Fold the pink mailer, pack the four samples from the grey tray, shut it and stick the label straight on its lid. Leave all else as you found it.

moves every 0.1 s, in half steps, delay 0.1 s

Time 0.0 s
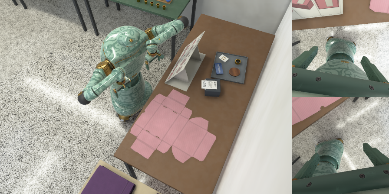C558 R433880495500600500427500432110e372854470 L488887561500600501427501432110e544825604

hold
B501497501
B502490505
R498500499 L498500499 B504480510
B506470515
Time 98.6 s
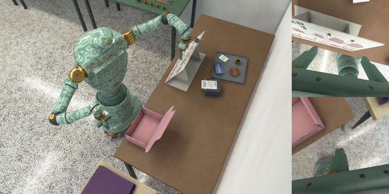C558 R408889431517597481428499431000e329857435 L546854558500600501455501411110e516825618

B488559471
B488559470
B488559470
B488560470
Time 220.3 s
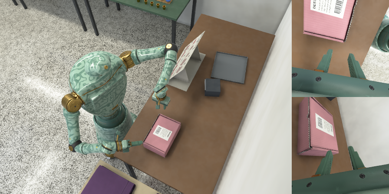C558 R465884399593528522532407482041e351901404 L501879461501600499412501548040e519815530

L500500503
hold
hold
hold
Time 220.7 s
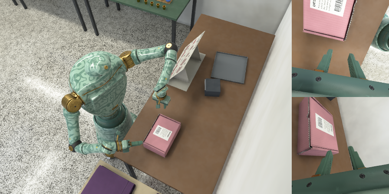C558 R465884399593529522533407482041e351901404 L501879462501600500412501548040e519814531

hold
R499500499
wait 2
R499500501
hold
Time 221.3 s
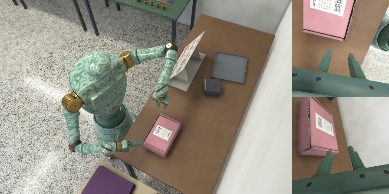C558 R465884398593529522533407482041e351901404 L501879462501600500412501548040e519814531

hold
hold
hold
hold
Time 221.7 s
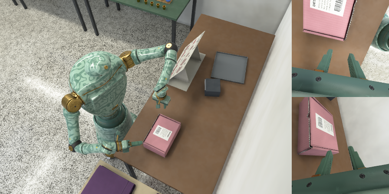C558 R465884398593529522533407482041e351901404 L501879462501600500412501548040e519814531

hold
hold
hold
hold
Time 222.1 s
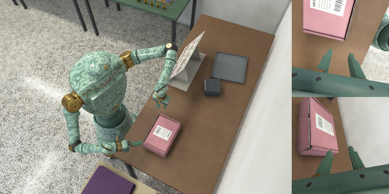C558 R465884398593529522533407482041e351901404 L501879462501600500412501548040e519814531

done
